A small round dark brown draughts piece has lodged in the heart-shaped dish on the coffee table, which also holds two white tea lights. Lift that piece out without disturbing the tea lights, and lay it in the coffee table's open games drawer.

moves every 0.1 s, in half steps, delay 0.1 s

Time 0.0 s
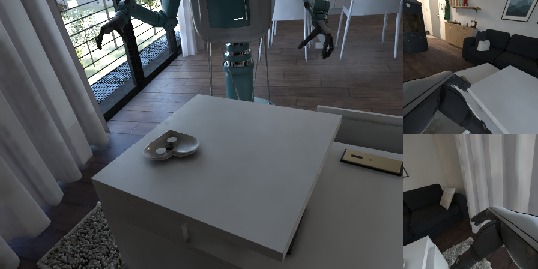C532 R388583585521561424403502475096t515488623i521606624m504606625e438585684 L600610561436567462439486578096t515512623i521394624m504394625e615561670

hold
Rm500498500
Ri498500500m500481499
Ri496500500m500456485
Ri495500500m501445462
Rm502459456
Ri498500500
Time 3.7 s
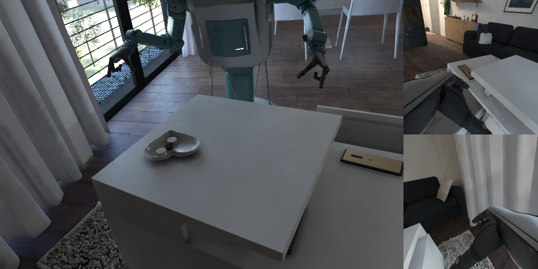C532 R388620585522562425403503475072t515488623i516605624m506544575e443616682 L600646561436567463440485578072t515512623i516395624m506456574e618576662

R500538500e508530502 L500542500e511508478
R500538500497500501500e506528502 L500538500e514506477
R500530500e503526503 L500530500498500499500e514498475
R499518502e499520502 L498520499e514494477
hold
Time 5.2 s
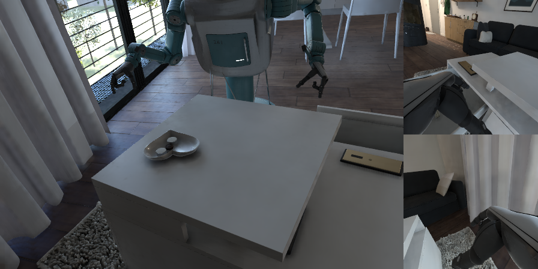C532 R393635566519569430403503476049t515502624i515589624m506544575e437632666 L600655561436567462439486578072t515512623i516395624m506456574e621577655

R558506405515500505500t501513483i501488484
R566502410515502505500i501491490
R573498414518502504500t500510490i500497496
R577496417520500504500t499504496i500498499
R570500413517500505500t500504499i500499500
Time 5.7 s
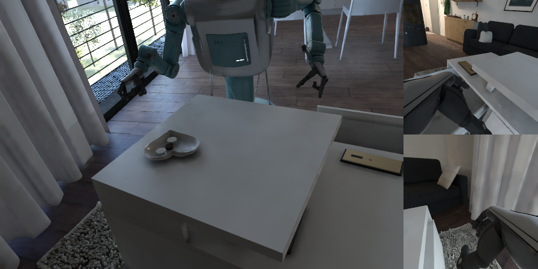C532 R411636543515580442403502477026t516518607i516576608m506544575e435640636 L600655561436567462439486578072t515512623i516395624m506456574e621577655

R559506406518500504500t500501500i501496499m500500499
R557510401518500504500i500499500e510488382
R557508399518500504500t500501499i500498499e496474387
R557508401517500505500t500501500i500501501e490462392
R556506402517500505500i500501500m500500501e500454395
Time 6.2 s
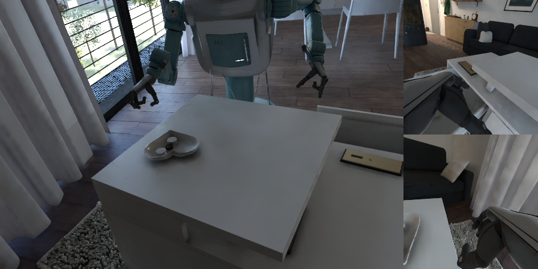C532 R427638517511589456402501478023t516520606i517573607m506544574e437635605 L600655561436567462439486578072t515512623i516395624m506456574e621577655

R556506402518500504500e523452396
R557506401518500504500e543448398
R557506401518500504500e552438401
R559506401516500503500e547424404
R556516409514500502500e536416415
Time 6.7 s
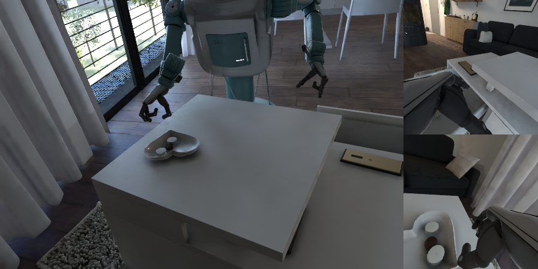C532 R440639494507595470402500479023t516520607i517574607m506544575e444623582 L600655561436567462439486578072t515512623i516395624m506456574e621577655

R549532419512500502500e531414428
R533542441506500500500e530432451
R520544462503500499500e526454471
R513538479e519474485
R510528488e513486494
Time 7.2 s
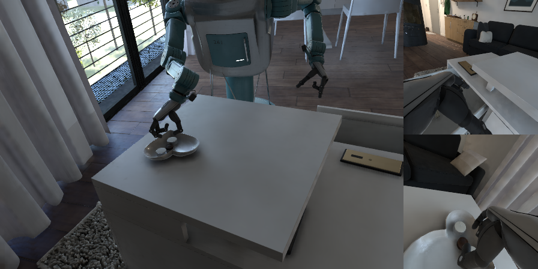C532 R450649477504598478402500480023t516520607i517574607m506544575e455602565 L600655561436567462439486578072t515512623i516395624m506456574e621577655

R506516495e505494497
hold
hold
hold
R495504503504500501500
R491510503508502502500
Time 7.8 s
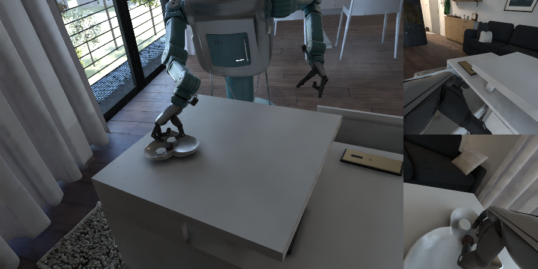C532 R450651477505597478402500480023t516520607i517574607m506544575e456601564 L600655561436567462440486578072t515512623i516395624m506456574e621577655

R491514503508502502500
R492518504
R495520503502500501500e501490496
R498518499e502488494
R498512499
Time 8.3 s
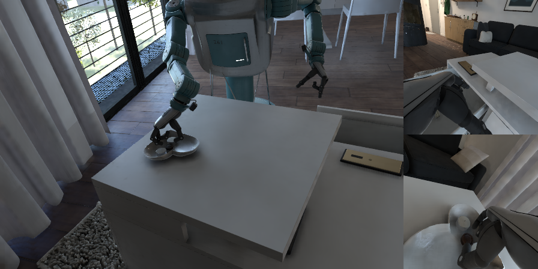C532 R448655478503598483402499480023t516520607i517574607m506544575e458597563 L600655561436567462440486578072t515512623i516395624m506456574e621577655

R502512501
hold
R500502500
hold
hold
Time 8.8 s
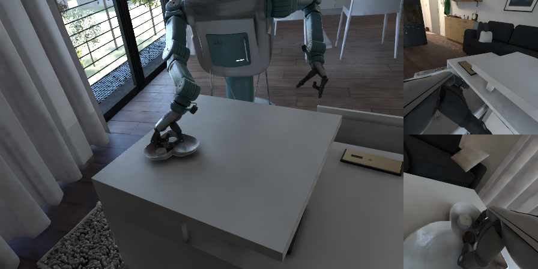C532 R448657478503598483402500481023t516520607i517574607m506544575e458597563 L600655561436567462440486578072t515512623i516395624m506456574e621577655

hold
R500504500
R500508500
R500508500501502498500
R500508500
R502508501
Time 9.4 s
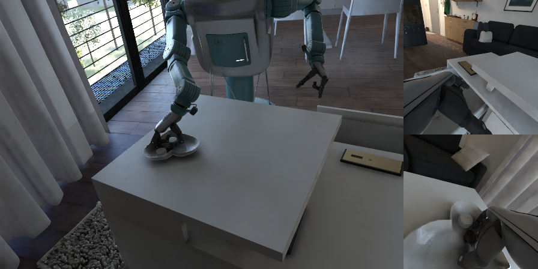C532 R448659478504598483402500481023t516520607i517574607m506544575e460596562 L600655561436567462440486578072t515512623i516395624m506456574e621577655

R502510501
R500510500502500501500
R500500500500500500500
Rt501499500
hold
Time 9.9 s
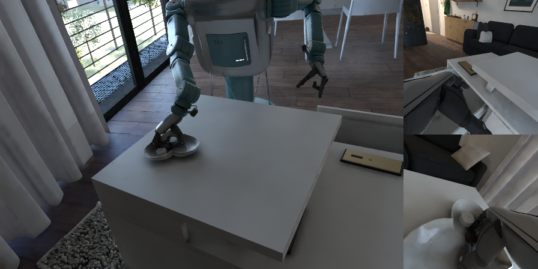C532 R449660478504598483402501481024t516520606i517574607m506544575e461596562 L600655561436567462440486578072t515512623i516395624m506456574e621577655

R500500500
hold
hold
Rt500503500i500497500
Rt500504500i500495500
R500500500502500501500
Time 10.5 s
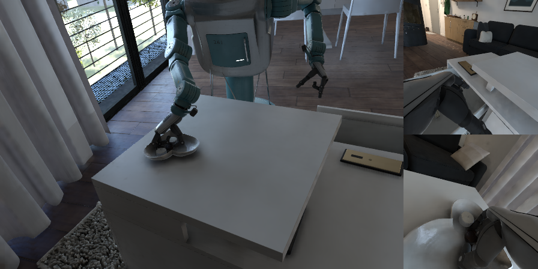C532 R449660478504598483402500481021t517522606i517571607m506544575e461596562 L600655561436567462440486578072t515512623i516395624m506456574e621577655

Rt500503500i500495500
Rt500503500i500496500
Ri500495500
Rt501503500i501495500
Rt500499500i500499500m500500499
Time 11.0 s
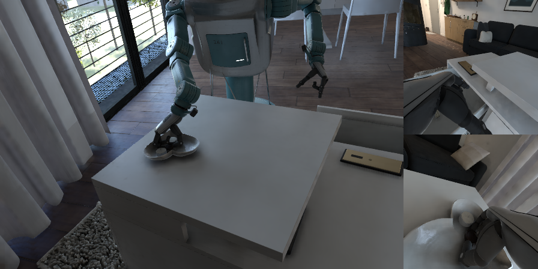C532 R449660478504599484402500481015t517525606i517566608m506544575e463594561 L600655561436567462439486578072t515512623i516395624m506456574e621577655

R500502500t500501499i500498498m500500497
R500504500t500503499i501497498
Rt500505499i501496499m500500497
Rm500500497
Rm500500497
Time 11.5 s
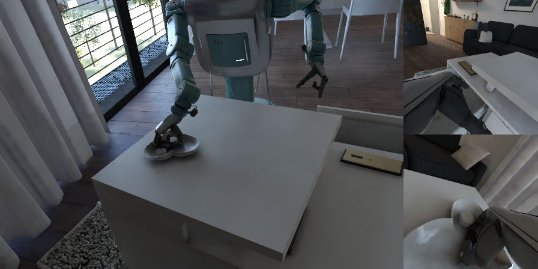C532 R449660478504599483402500481014t517526606i518566607m506544571e463593561 L600655561436567462440486578072t515512623i516395624m506456574e621577655

R498504499i500495498m501500497
Rm501500497
hold
Rm500500497
hold
Rm500500497
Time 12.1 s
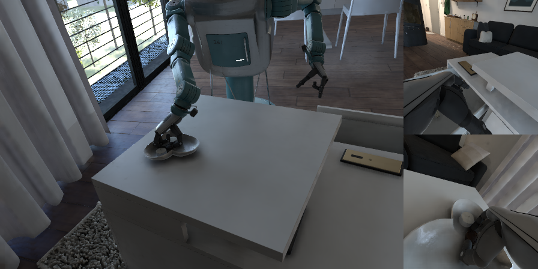C532 R449660478504599483402500481013t517527606i517566608m507544566e464592561 L600655561436567462440486578072t515512623i516395624m506456574e621577655

hold
hold
R500498500m500501499 Lt500497501i500503501
R499490502 Lt500491501i499508501
R499478502 Lt500489501i500511501
R499472502e461512504 Lt500489501i500512500
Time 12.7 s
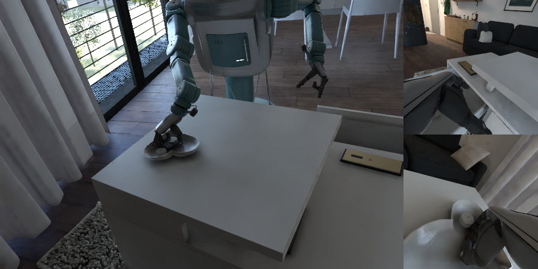C532 R449658478504599484402500481014t517527606i517566608m507545563e460596562 L600655561436567462440486578063t515506624i515401625m506456574e621577655

R504458501e462498501 Lt500491497i500513491
R509450505500498500500e458494501 Lt500489491i500513485
R539458515498488499500i501495498e454500506 Lt500488485i501511484
R571474527500478500500e458504508 L499500497t500490485i501509490
R591490537503474499500e469502505 L492492479t501491490i501503496
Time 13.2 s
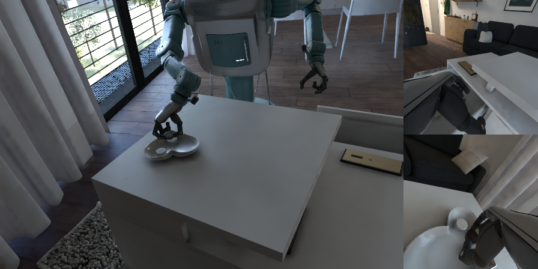C532 R455648480504598482403500475013t517527606i517566608m507545563e448596563 L600655561436567462440486578034t516488614i516422609m506456574e621577655

R599498540503472499500e486506504 L485486455499502497500t500495495i500503499
R602500541500470500500e501510503 L485486430497502495500t500497498
R605500540500470500500e507498498 L486492412497502495500i500501500
R603500539501470498500e512482489 L480492399497502495500t500497499i500503499m500500498
R603498539501470498500e522484490 L472488397497502495500t501500500i500501500m501500500
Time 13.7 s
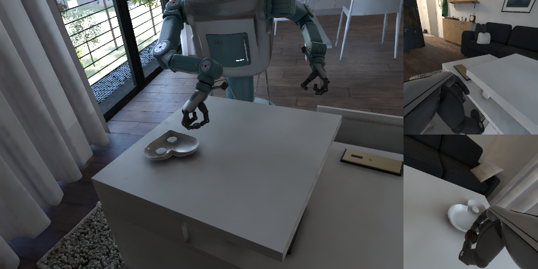C532 R481647491508598484413499451013t517527606i518566608m507545563e448596563 L596653544437568462441489580025t516481606i516426607m506456574e613604651

R603498539503470499500e531496495 L465480399495502494500t500498500i500503500m500500499
R601502539502472501500t499502499e539506498 L460476401495502494500t501500501i500499501m500500501
R593516536500474500500t499500499i500497499m500500501e540512500 L451470405497502495500
R581530530501476498500m500500503e538520506 L445466409497504495500t500501500
R551544518501484498500m500499504e530530512 L448474408495504494500
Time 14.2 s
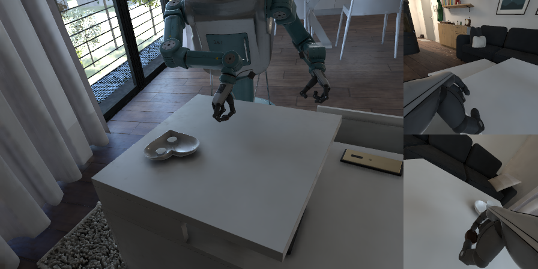C532 R505648501511598487427499432014t517527606i517566608m507545563e455596562 L587648520439569462442493581023t517480607i517427608m506456574e611625630

R525552508 L453486405495502494500
R508546502500498500500 L460494409495502494500
R502534501 L467498420
R500524500 L475500440497502497500
R500516500 L484500459
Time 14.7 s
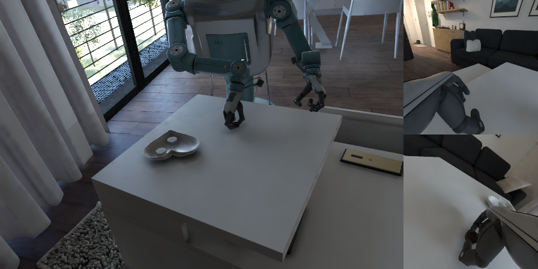C532 R513660504513599488433500426014t517526606i517566608m507544567e461603565 L574644494441571461444499583024t516480606i517426608m506456574e606637598

R498508499 L492500479
hold
hold
Rt500502500i501497499
R500500500i501496499
Rm500501499
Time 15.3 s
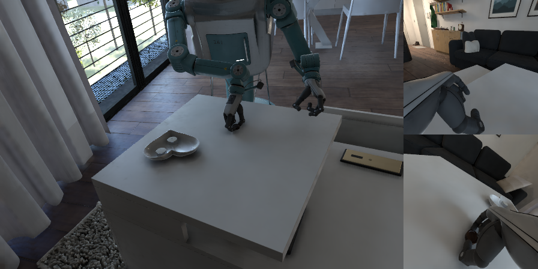C532 R513661504513598488433500426013t517527606i518566608m507544567e461604565 L573644490441571461444500583024t516480606i517426608m506456574e605637596

hold
Rm500501498
Rm500500499
Rt500501500i500498500
Rt500499500i500501500m500500501
hold
Rt500497500i500502500m500500501
Rt500497501i500503500
Rt499494502i499506500
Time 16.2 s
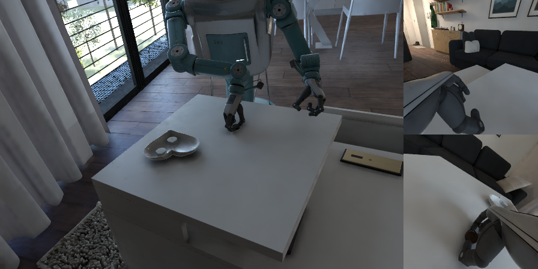C532 R513661504513598488432500426017t517525606i518568608m507545566e461603565 L573644490441571461444500583024t516480606i517426608m506456574e605637596

Rt499493500i499508499m500499504
Rt499493500i499505500m500499505
Rt499494500i499501500m500500506
Rt500496500m500500504
R500492500t500499500m499500503
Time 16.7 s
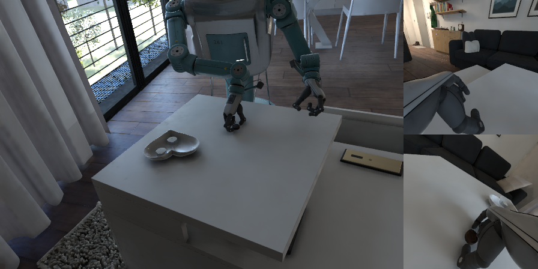C532 R513661504513598488432500426026t516518607i516574608m507544572e461603565 L573644490441571461444500583024t516480606i517426608m506456574e605637596

R499478502t500502499i500498499m500500501 L498500499
R493456502498500499500t501506499i501496498m500500497 L482500503501502496500
R488440505497500497500 L462502509502504492500
R463438511494504494500t501500501i500502501m500500502 L437504513506508489500
R435446519487506489500t500498501e410492507 L419504516507510485500
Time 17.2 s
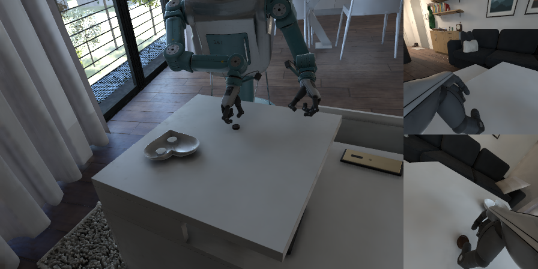C532 R509649505515598485432500427021t517522606i517571606m506544571e454601564 L565645492444574464447501585024t516480606i517426608m506456574e601638594

R414462527482508484500e388500523 L406504518510510482500
R404478532482510484500e381510538 L401504521510510482500
R399486533482510484500e385514551 L397504522510510482500
R399488533481508481500e388510563 L397506522510512482500
R400484531479508481500e393504573 L397504522510512482500e452498447
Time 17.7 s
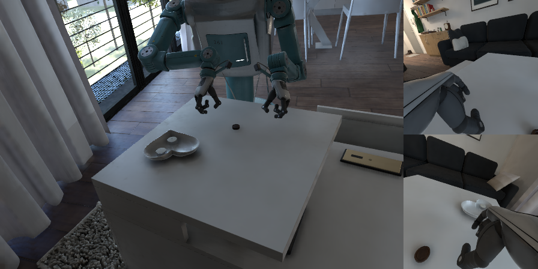C532 R484641512528590467426498433024t517520607i517574608m506544575e423602575 L539646497454585476455501589024t516480606i517426608m506456574e586642584

R402486532480510483500e402500582 L397504522510512482500e461490437
R402486532480510483500e409496588 L405512520507510483500e469486438
R404486532480508483500e415490597 L416524519506508487500e475486446
R411488528482508484500e428486593 L437532513505506491500e481490467
R423490526485508487500e444482583 L457534509e488494484
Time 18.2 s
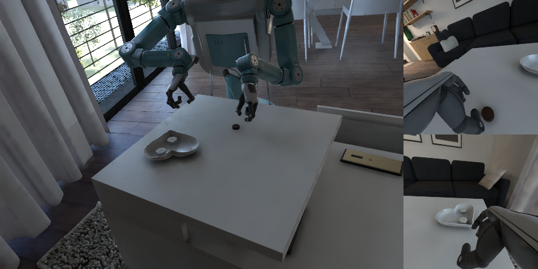C532 R459637519538577449421499439024t517520607i517574608m506544575e399600598 L516651502465592485463501593024t516480606i517426608m506456574e579639570

R441492521488506490500e462484566 L474530509503502499500e501496492
R458494514492504491500e474486548 L486524506e505496491
R477498507495502494500 L493514502e506498495
hold
L500500500
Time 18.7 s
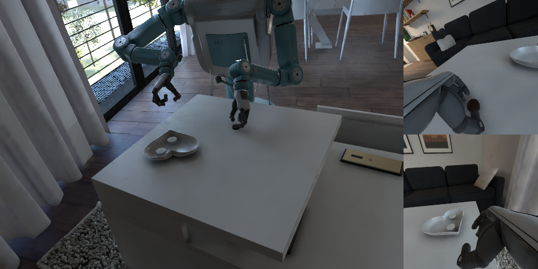C532 R449635522541571443419500442024t517520607i517574608m506544575e393598609 L512656504465593486463500593024t516480606i517426608m506456574e579638569

hold
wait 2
L500504500
L500508500
L498510499500498500500
L498510499
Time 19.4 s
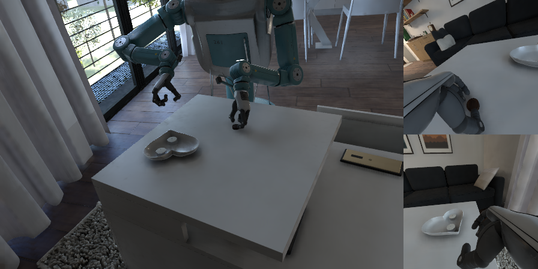C532 R449636522541571443419500442024t517520607i517574608m506544575e393598609 L512658504465593486463500593024t516480606i517426608m506456574e579638569

L498510499
L500510500
L500510500
L500510500
L500508500
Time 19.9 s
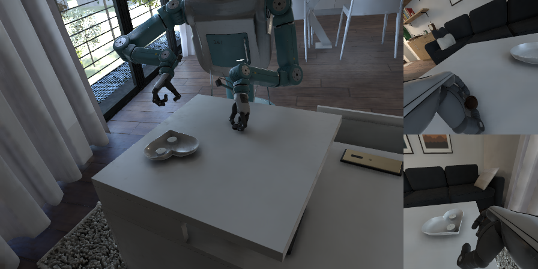C532 R449636522541571443419500442024t517520607i517574608m506544575e393598609 L512660504465593486463500593024t516480606i517426608m506456574e579639570

L500508500
L500512500
L500500500
hold
hold
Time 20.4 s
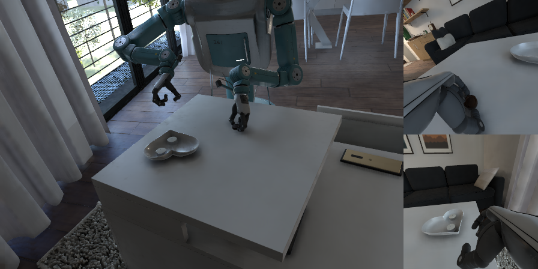C532 R449636522541571443419500442024t517520607i517574608m506544575e393598609 L511661504465593486463500593024t516480606i517427608m506456574e579639570

hold
Li499499500
hold
Lt500496500i500504500
Li501505500
L500502500
Lt501497500i501505500
L500504500i500505500
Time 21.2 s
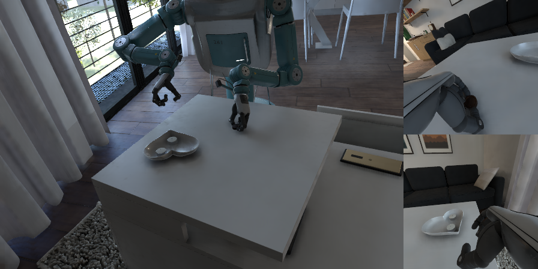C532 R449636522541571443419500442024t517520607i517574608m506544575e393598609 L511661504465593486463500593019t517477606i517431608m506456574e579639570

Lt500497500i500505500
L501502498t500497500i500505500
Lt499500500i500501499
Lt500498499i501502498m500500498
Lt500497499i501503498m500500497
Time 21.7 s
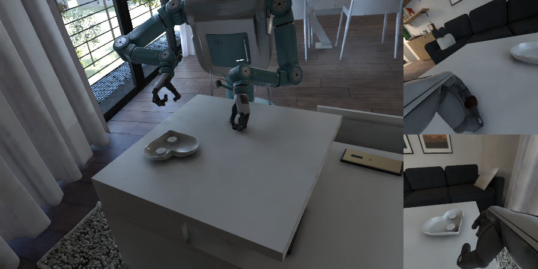C532 R449636522541571443419500442024t517520607i517574608m506544575e393598609 L511661503465593486463500593015t517475606i518435607m506456574e579639570

L500502500m500500497
Li500504499m500500497
Lt499497499i500505498m500500497
Lm500500497
Lm500500497
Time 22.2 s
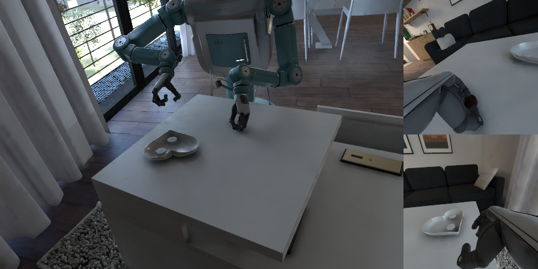C532 R449636522541571443419500442024t517520607i517574608m506544575e393598609 L511661503465593486463500593013t518473606i517434608m506456568e579639570

Lm500500497
hold
L500498500t499498499m500500497
L500490500
L500478500499500502500t499500499i501504499m500499498
L503462499i500503499m500499500
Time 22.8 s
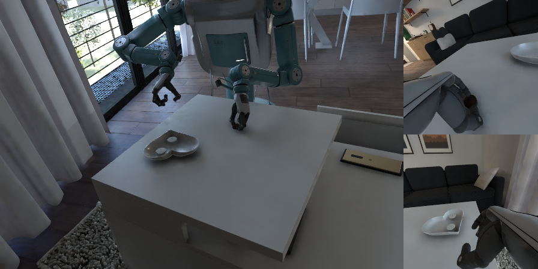C532 R449636522541571443419500442024t517520607i517574608m506544575e393598609 L512659504465593486463500593014t518473606i517434608m506456564e578639570

L518456502499498502500m500500502
L553464511496494507500m500501503
L585478517493490510500e577502535
L603490518492486512500e597498550
L609496520492486512500i501504499e604490563
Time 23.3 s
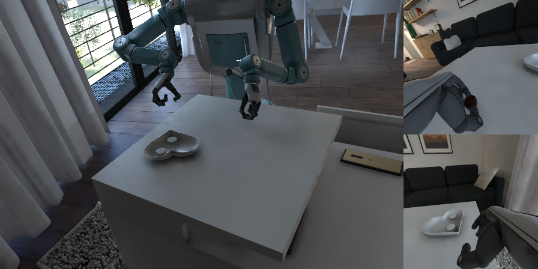C532 R449636522541571443419500442024t517520607i517574608m506544575e393598609 L528651506460589479456501590014t517474606i517435608m506456567e592638576

L613498521491486514500t500498500e607480572
L612502517491486514500t500499500m500500499e606466576
L611510512491486514500i500503499e599456578
L611512508490486512500m500499500e588448579
L611512508490486512500m500500501e577442581
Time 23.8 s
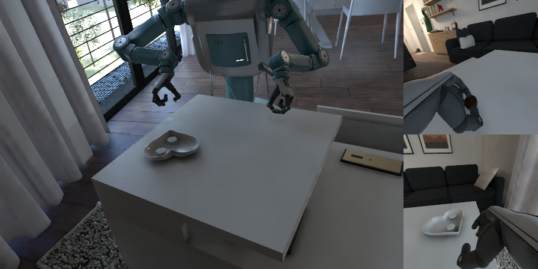C532 R449636522541571443419500442024t517520607i517574608m506544575e393598609 L558652510453581466445502583014t517474607i517435608m506456566e619629597

L611506512490486512500e563438585
L611500521492486512500e551434590
L609494526492486512500e538434592
L607486534489486513500t500499499e522434595
L606488536492486512500t500498499i501504499
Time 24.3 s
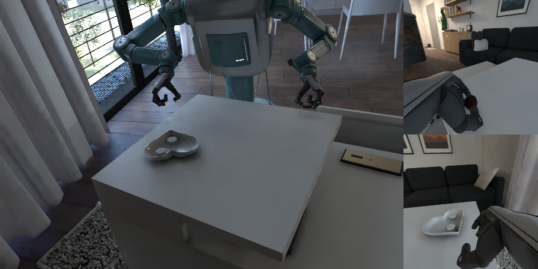C532 R449636522541571443419500442024t517520607i517574608m506544575e393598609 L587650516448572454435502576014t517474607i517435608m506456567e632611620

L607502532495486509500i501504498m500500499
L605524525499486504500m500499498
L595544524504488499500
L583562524513492494500i501505498
L566580523518494489500m500500498
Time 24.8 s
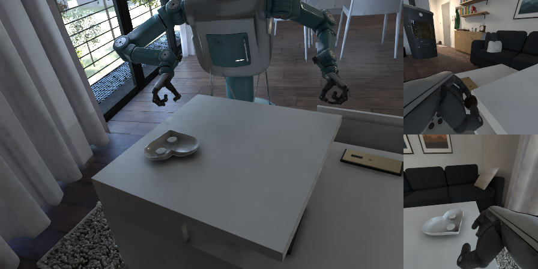C532 R449636522541571443419500442024t517520607i517574608m506544575e393598609 L613658524451572450427499569014t518473607i518435608m506455565e633600632

L550592520522496484500t499498498e510506476
L538598518526500479500
L530602518528502477500
L528604517531502476500
L526604517529500476500
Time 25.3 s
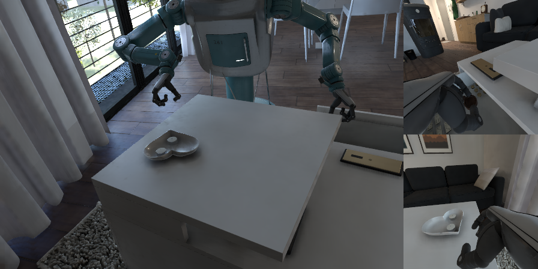C532 R449636522541571443419500442024t517520607i517574608m506544575e393598609 L624685530466589469427495568014t517473606i518435608m506455564e635605623

L526604517528500477500e495536450
L524604518530502478500
L526602517530502478500
L524604516528502479500
L522606516525502481500
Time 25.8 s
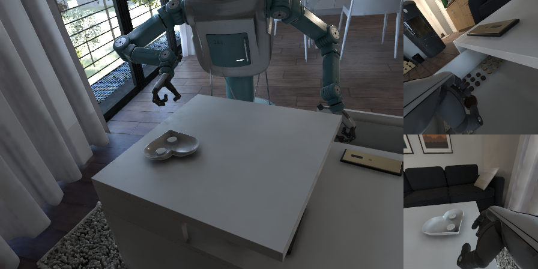C532 R449636522541571443419500442024t517520607i517574608m506544575e393598609 L632714535484599494426492567014t517473606i518435608m506455563e630617609

L517606512520500483500
L512602508514500488500
L507592504
L504574501503500497500
L499556502
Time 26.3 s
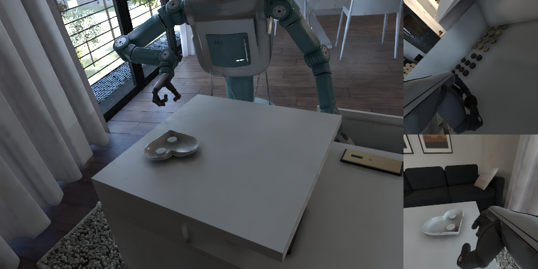C532 R449636522541571443419500442024t517520607i517574608m506544575e393598609 L635740537493600506426491567014t517473606i518435608m506455563e614632595

L499538502
L499524502
Lt500499499i500504498
Lt500500499i500503499m500500501
L502500501m500500503
